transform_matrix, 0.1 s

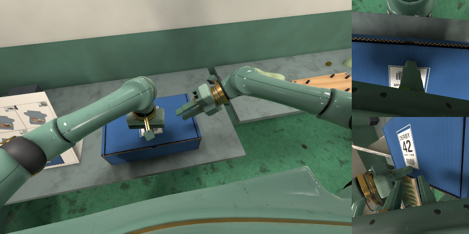R 388 -97 197, 0 83 -56, 0 -56 -83, 32. L 371 22 128, -6 0 -100, 17 99 -1, 0. Base. Head -12 57. Camera 96 -14 650, 53 -11 -84, -20 -98 0
right matrix: 1.000 0.004 0.003 0.388 -0.001 -0.564 0.826 -0.097 0.005 -0.826 -0.564 0.197; gripper: 0.032
left matrix: -0.984 0.167 -0.063 0.371 0.167 0.986 -0.001 0.022 0.062 -0.011 -0.998 0.128; gripper: 0.000
base: 0.000 0.000 0.000
head: -0.202 1.000

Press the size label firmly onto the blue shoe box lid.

left matrix: -0.996 0.054 -0.070 0.365 0.054 0.999 0.002 0.021 0.070 -0.002 -0.998 0.123; gripper: 0.001
head: -0.205 0.998
